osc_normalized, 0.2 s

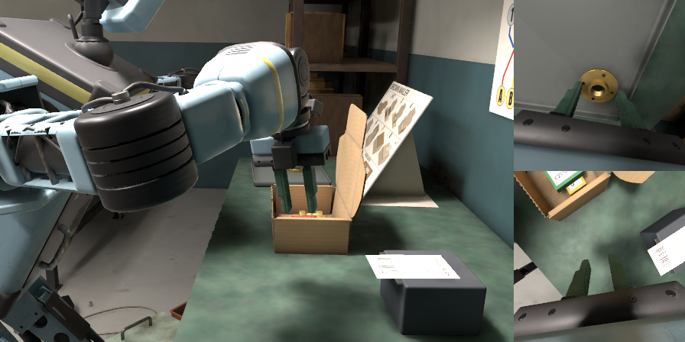R 496 -189 997, 18 10 -98, 93 -35 13, 30. L 554 526 887, 16 -1 -99, 3 100 0, 55. Base. Camera 422 -941 1253, 1 97 -26, 100 0 1

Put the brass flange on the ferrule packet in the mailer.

[0.000, 0.000, 0.000, 0.000, 0.000, 0.000, 0.45, 0.000, 0.000, 0.000, 0.000, 0.000, 0.000, 0.67, 0.000, 0.000, 0.000]
